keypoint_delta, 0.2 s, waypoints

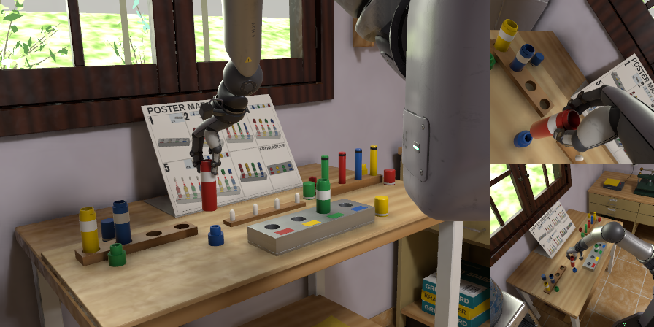R -81 199 906, -1 100 0, -67 0 74, 22, tips 13 21 104, 20 56 105, 6 56 105, -8 36 47. Base. Camera 365, -1 21 98, 100 4 0

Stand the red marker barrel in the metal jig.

R607503484487499510511499492t502520494i498490497m499491496r500499501 B500500501
